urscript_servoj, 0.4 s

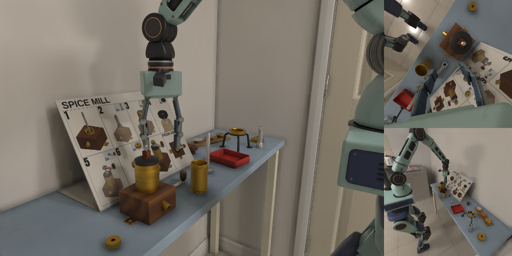R joints -16 34 -2 102 2 44 48, 515 118 159, 0 0 -100, 59 81 0, 69. Torso joints 392. Base. Camera 72 635 357, 54 -81 -23, -83 -56 1
servoj([-0.2716, 0.5956, -0.0427, 1.7755, 0.0363, 0.7678, 0.8417])
rq_move(127)
set_torso([0.392])
set_base([0.000, 0.000, 0.0000])

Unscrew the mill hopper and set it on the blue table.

servoj([-0.4993, 0.5747, -0.2591, 1.7450, 0.1852, 0.8472, 1.6470])
rq_move(119)
set_base([0.000, 0.000, -0.0001])
